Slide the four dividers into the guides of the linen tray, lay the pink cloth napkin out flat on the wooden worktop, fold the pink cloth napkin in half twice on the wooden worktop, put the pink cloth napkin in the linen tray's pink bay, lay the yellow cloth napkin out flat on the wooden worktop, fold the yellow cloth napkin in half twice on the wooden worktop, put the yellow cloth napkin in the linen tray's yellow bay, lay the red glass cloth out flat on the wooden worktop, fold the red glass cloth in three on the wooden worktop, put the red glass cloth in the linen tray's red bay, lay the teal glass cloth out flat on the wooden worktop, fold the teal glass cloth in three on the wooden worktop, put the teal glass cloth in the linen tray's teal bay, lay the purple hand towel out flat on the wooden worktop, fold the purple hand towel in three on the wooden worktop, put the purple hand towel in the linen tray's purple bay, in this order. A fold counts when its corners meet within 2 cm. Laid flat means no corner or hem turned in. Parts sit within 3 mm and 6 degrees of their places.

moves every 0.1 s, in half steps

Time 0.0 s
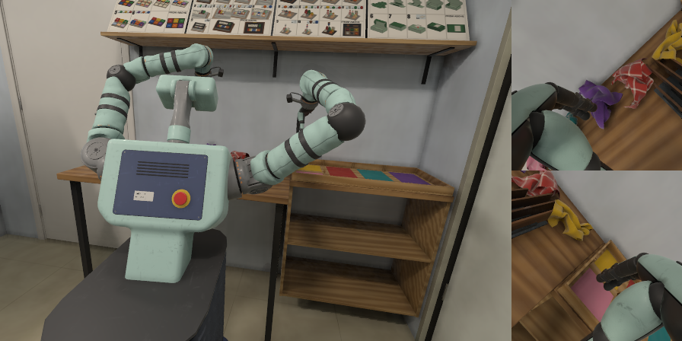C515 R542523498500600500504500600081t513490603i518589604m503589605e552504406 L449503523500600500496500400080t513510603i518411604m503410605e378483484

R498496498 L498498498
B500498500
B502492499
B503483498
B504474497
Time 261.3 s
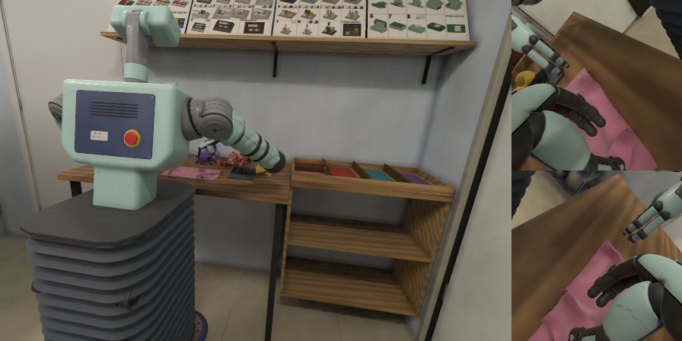C515 R445566526509600499402509517035t512516604i518563605m503563605e517549483 L395565533492600502402491517035t513484605i518437605m503437605e316549514

R511522495495500472500 L504522502505500528500
R511522495495500472500 L504522502505500526500
R509524495497500474500 L504524500505500524500
R507524495497500478500e488498516 L502524500505500522500
R503524496 L502524498
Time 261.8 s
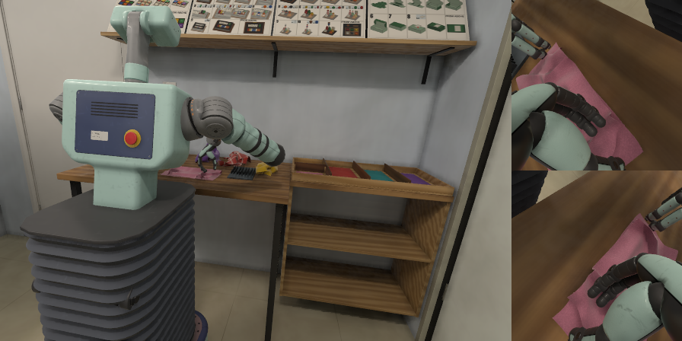C515 R449573524533594495407533516035t512516604i518563605m503563605e516544489 L396572534468594506407467516035t513484605i518437605m503437605e321544521

R502524498500500496500 L500524498500500504500e509524491
R502522498 L498522500e507524487
R500518498 L500516498
R498508498 L500508498
hold
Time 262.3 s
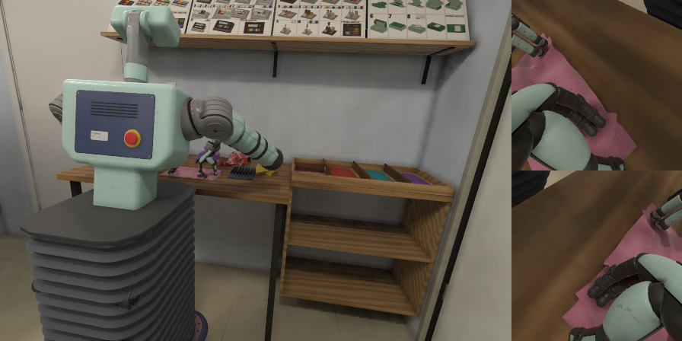C515 R449579524534594494408535516035t512516604i518563605m503563605e515548487 L396578534466594506407466516035t513484605i518437605m503437605e322548519

hold
Li500500501
hold
L500494498
L500490498
L498488498
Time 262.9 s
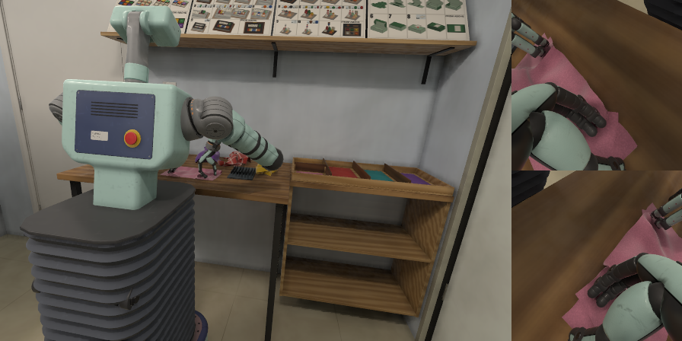C515 R449579524534594495408535516035t512516604i518563605m503563605e515548487 L396577534466594507407466516035t513484605i518437606m503437605e322548519

L498486496502500500500
L495488495510504497500
L493494495518508496500
L493498493524508495500
L493500493526510495500
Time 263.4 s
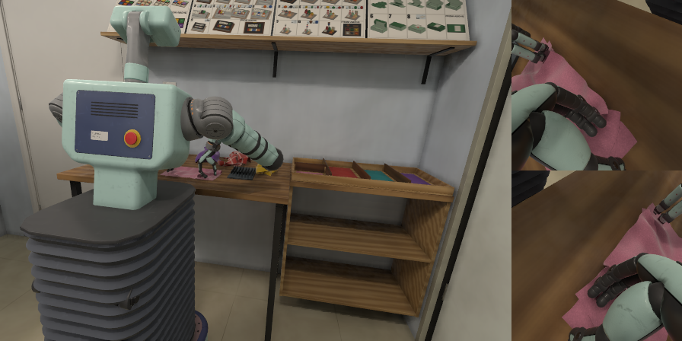C515 R449579524534594495408535516035t512516604i518563605m503563605e515548487 L394576534470593522407466516035t513484605i518437606m503437605e320549517

R500498498 L493504495522508495500
L494508497514504498500
L496508497508504499500
L500508498
L500506498500500500500e505514493
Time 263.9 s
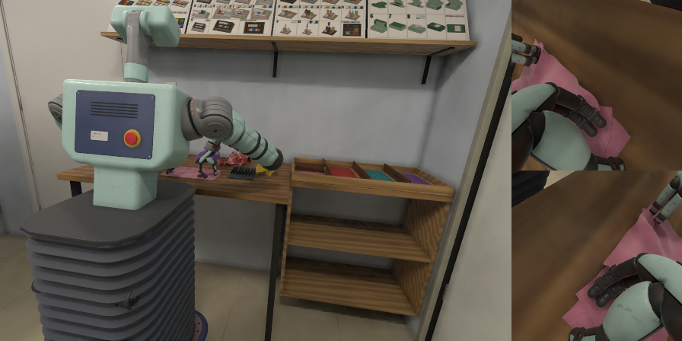C515 R449579524534594495408535516035t512516604i518563605m503563605e515548487 L393578534473591532407467516035t513484605i518437606m503437605e317553512

L500502498
hold
Li500500499
Li500499499
hold
R500498498
hold
R500498498 L500498498
Li500500501
R500498498
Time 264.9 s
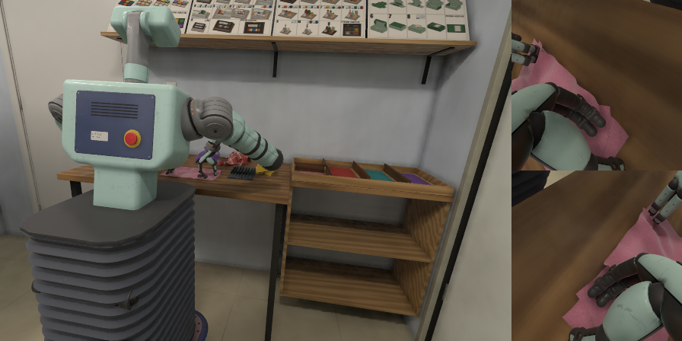C515 R449579524534594495408535516035t512516604i518563605m503563605e515548487 L393579534473591531407467516035t513484605i518437605m503437605e318555512

R500500498 L500498498
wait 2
R500498498
Li501499500
hold
Li501498500
hold
Li500498500
R502498500 L498500500
R506498499 L494498501
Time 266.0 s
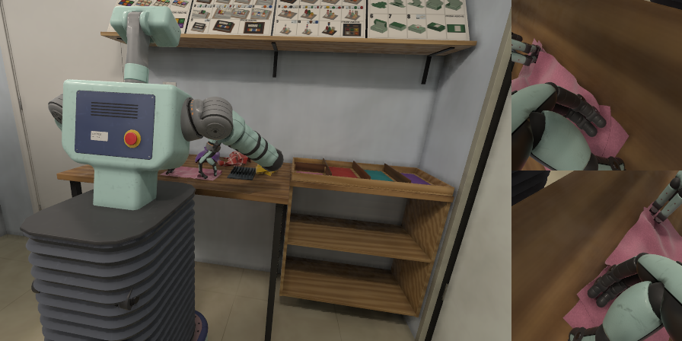C515 R449579524534594495408535516035t512516604i518563605m503563605e515548487 L393579534473591531407467516035t513484605i518437605m503437605e318555512

R508498499 L490498501
R508498499 L488500501
R510498497 L488498503
R510498497 L490498503
R508500499 L490500501
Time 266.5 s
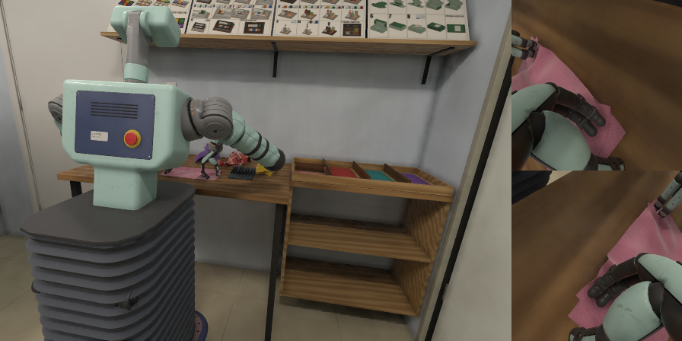C515 R452579524534594495408535516035t512516604i518563605m503563605e517548485 L391579535473591531407467516035t513484605i518435605m503437605e315554511

R508498499 L490498501i500501500
R510498499i500501501 L490498503
R510498499 L490498503
R510498499 L490498501i500501500
R510500499 L490498501
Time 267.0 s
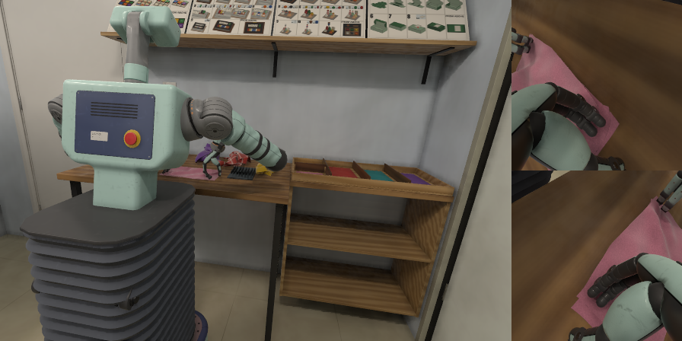C515 R454579524534594495407534516035t512516604i518564606m503563605e518547484 L388579536473591531407467516035t513484605i518436605m503437605e313553510

L492498501
R504500498 Li500501500
hold
Ri500499499
hold
hold
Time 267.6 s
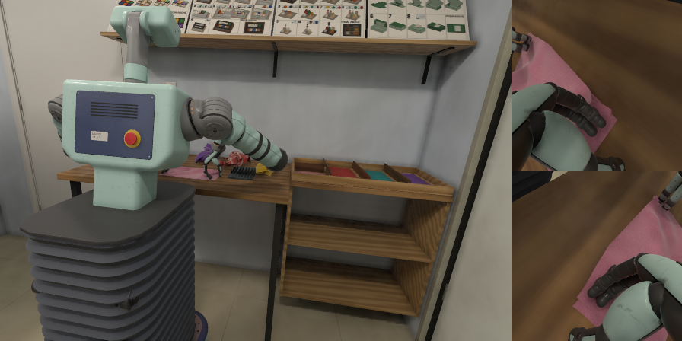C515 R455579524534594495408534516035t512516604i518563605m503563605e519547483 L387579536473591531407467516035t513484605i518437605m503437605e312553509

hold
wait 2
R502498498 L498498500
R504498498 L494498501
R506498497 L492498501i500499500
R506498497i499501501 L492500503
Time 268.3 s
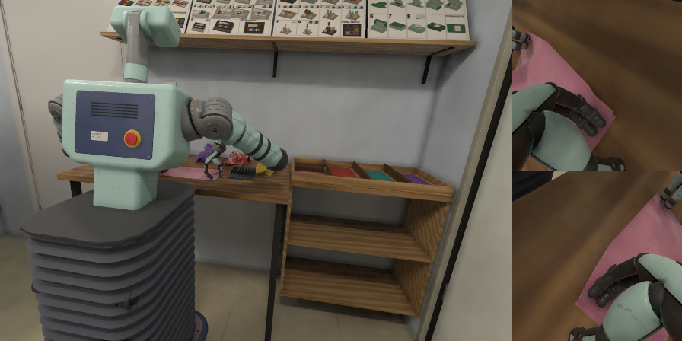C515 R456579524534594495408535516035t512516604i518563605m503563605e519547483 L386579536473591531407467516035t513484605i518437605m503437605e312553509

R504498498
L498498500
hold
hold
Ri501500500
R502494500 L500492498
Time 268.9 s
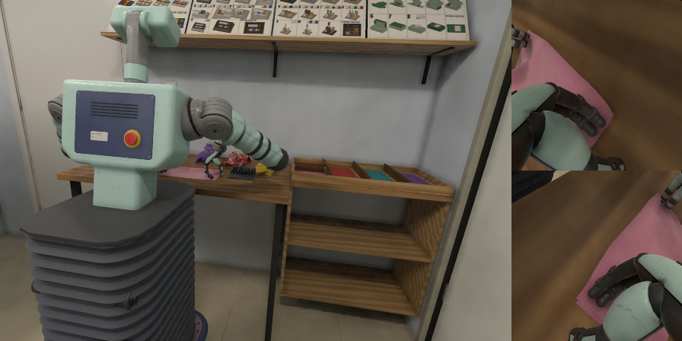C515 R456579524534594494408534516035t512516604i517563606m503563605e520547482 L386579537473591531407467516035t513484605i518437605m503437605e311553509

R502482500 L502482500
R504472498500500502500t500499500m500501500 L504474502498500498500
R509466495 L506472503496500497500
R515466492500500504500t500498500i500501499m500502500 L511474505491498491500t500502500i500499500m500498500
R521470489501498508500m500501500 L515480508484496486500
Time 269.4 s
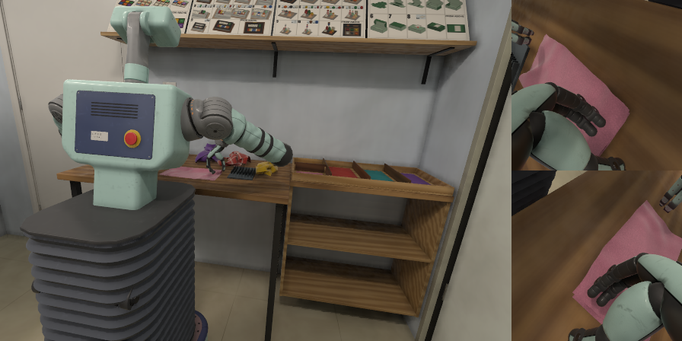C515 R459572523531595495407532516037t512515604i518564605m503565605e523542482 L388573538477594526405472517036t512485605i518436605m503436605e312549512

R525474487501498512500t500498500i500502500m500502500 L520486514482496482500t500503500i500498500m500498500
R529476488501498512500 L522490515481496480500t500502500
R531476488501498510500t500498500i500502500m500502500 L524492515480496480500t500502500i500498500m500498500
R531476486501498510500e518498468 L522494515480496480500e522520499
R531478486501498512500t500498500i500502500m500502500 L520498514482498482500t500502500i500498500m500498500
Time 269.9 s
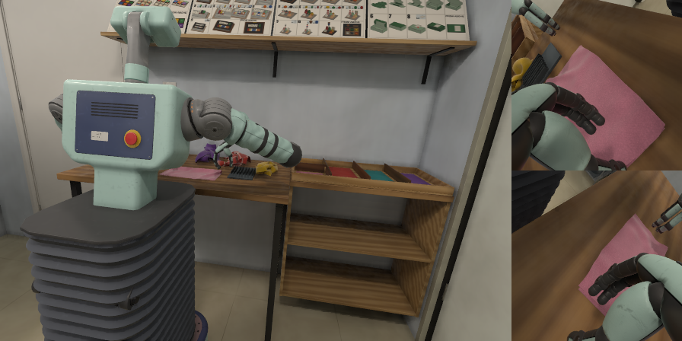C515 R467566520521598497403521515042t512512604i518566605m503567605e529540473 L395572542494600506402493517042t512488605i518434605m503433605e316552513

R535478488499498512500m500501500 L515504510486498486500
R539478487499500510500 L515506508491498489500
R541478487501500510500 L513510505
R543476487501500510500 L508514503
R544474485501500510500 L504514502
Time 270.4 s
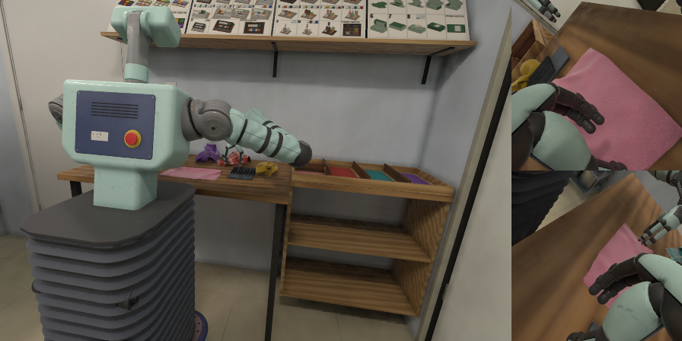C515 R478560517510599499402510514043t512511604i518567605m503568605e536537461 L398575544500600500401500516044t512489605i518433605m503432605e319555512

R544474483501500512500e513492458 L504514500
R542476485501500512500 L504516500
R539480489501500510500 L504514500
R533482490501500506500 L504510500
R523486491500500504500 L502506500
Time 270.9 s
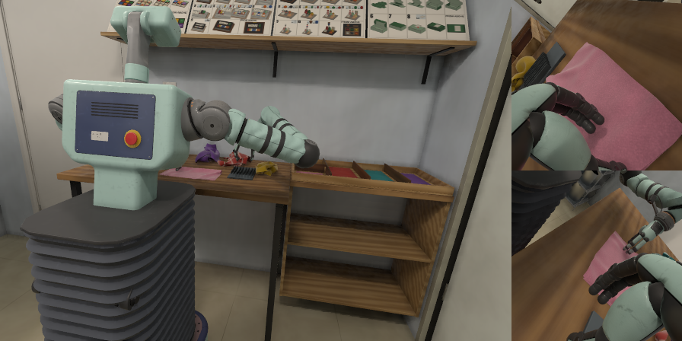C515 R488555514500600500401500514044t512511604i518567605m503568605e539534451 L400579545500600500401500516044t512489605i518433605m503432605e321558511

R509492495
hold
L498498498
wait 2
L498500498
L498502498
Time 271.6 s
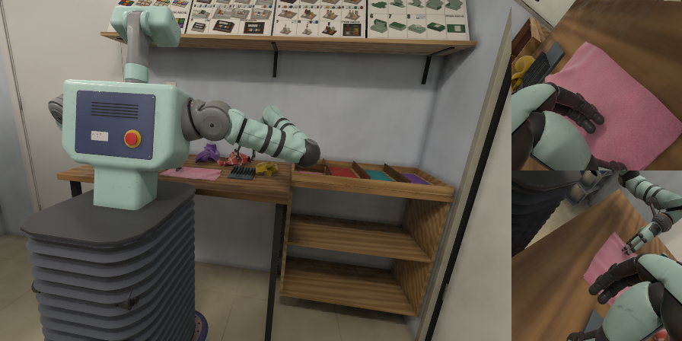C515 R489554514500600500401500514044t512511604i518567605m503568605e539533450 L400580545500600500401500516044t512489605i518433605m503432605e321558510

L498504498
L496504497
hold
L498498498
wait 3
L498500498
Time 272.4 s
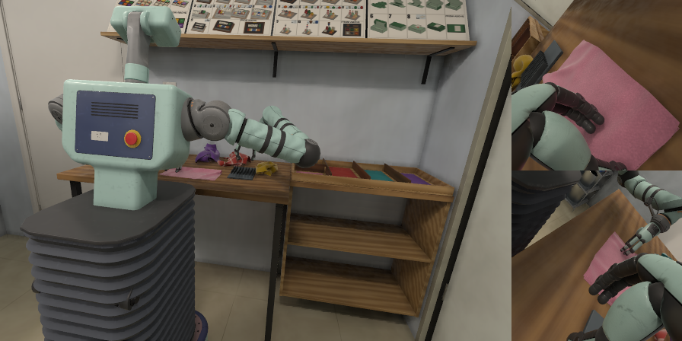C515 R489554514500600500401500514044t512511604i518567605m503568605e539533450 L399581544500600500401500516044t512489605i518433605m503432605e321559510

hold
L500502498
hold
Lt501500500
hold
Lt501499500
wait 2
Lt501495500i500503500m500501500
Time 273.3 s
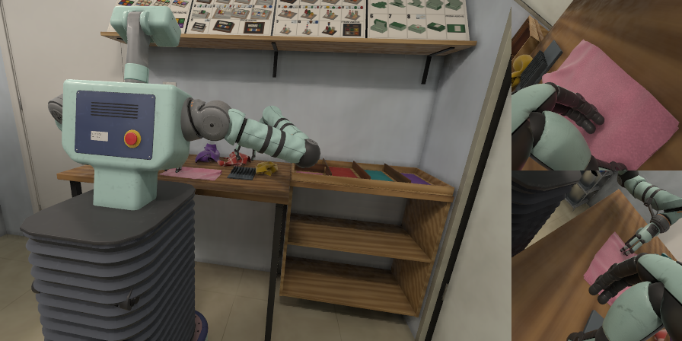C515 R489554514500600500401500514044t512511604i518567605m503568605e539533450 L399581544500600501401500516044t512489604i518433605m503433605e321559510

L498500498t501485498i500509499m500505499
Lt502475494i500516497m500508498
Lt502477494i500515497m500509498
Lt501487497m500507499
L498498498t500499501i500502500m500504500
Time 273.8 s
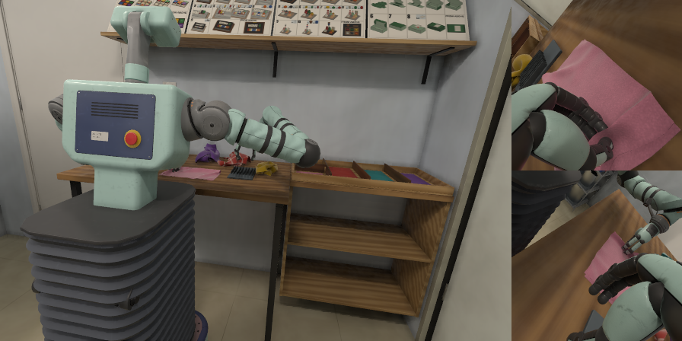C515 R489554514500600500401500514044t512511604i518567605m503568605e539533450 L399582544500600500401500516006t514465600i518450602m503443603e321559510

L498500498t499505503i500499501m500502501
Lt499507503i500498502
L500502498t499506502
Li500498501m500501501
L498502500t499505501i500496501m500500501
Lt499508502i500493501m500497501
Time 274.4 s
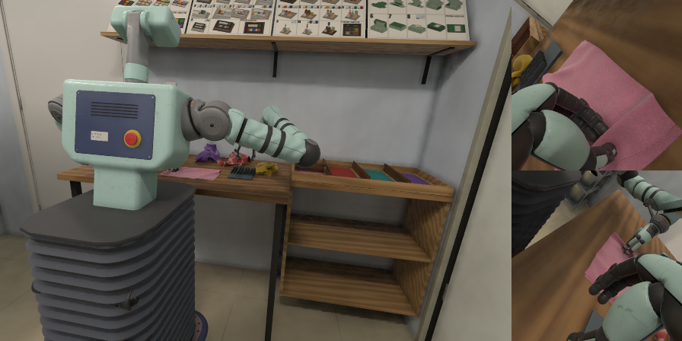C515 R489554514500600500401500514044t512511604i518567605m503568605e539533450 L400582544501600500401500516011t513470602i518449604m503445604e321559510

Lt499511502i500491501m500495501
L496502498t499511502i500491501m500494501
L496502498t500512502i500492501m500495501
L498502498t500511501i500494501m500496501
Lt500511501i500495501
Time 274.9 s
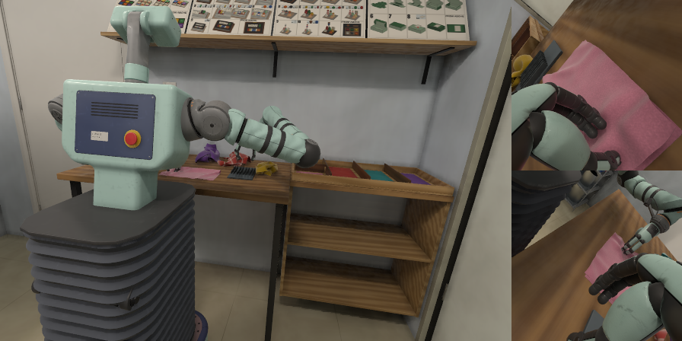C515 R489554514500600500401500514044t512511604i518567605m503568605e539533450 L400581544500600501401500516027t513479604i517439605m503439605e321559510

L498502498t500510501
Lt500502501i500498501
L498500500t501490499i500505500m500503500
Lt502479495i500511497m500506498
L498502498t503473491i500517495m500509497
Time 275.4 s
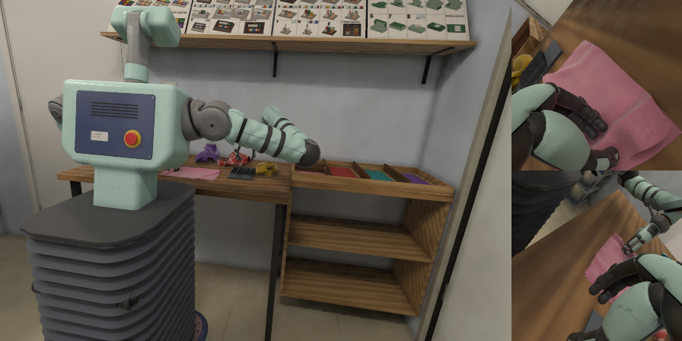C515 R489554514500600500401500514044t512511604i518567605m503568605e539533450 L399581545500600500401500516019t513474603i517443605m503441605e321559510

Lt502478492i500515496m500509498
Lt501490496i500508498
L498498498t500497499i499504499
L498500498t499500501i499503500m500501501
Lt499503502i500501500m500500501
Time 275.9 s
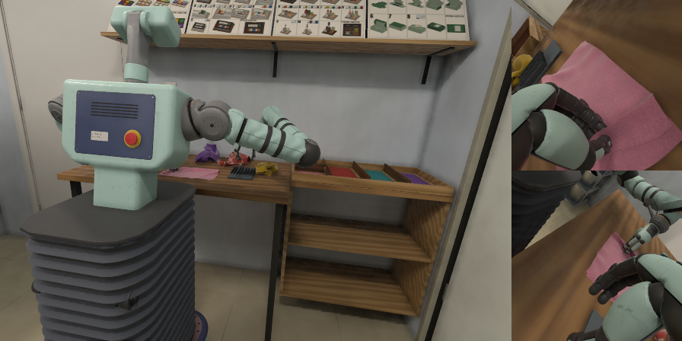C515 R489554514500600500401500514044t512511604i518567605m503568605e539533450 L399582544500600500401500516000t514462600i517451603m503449603e321559509

Lt499505503i500500501
L498502500i500499501m500499501
Lt500504502i500498501
Lt500504501
Lt500506501i500496501m500498501
L498502498t500509502i500495501m500497501
Lt500509502m500496501
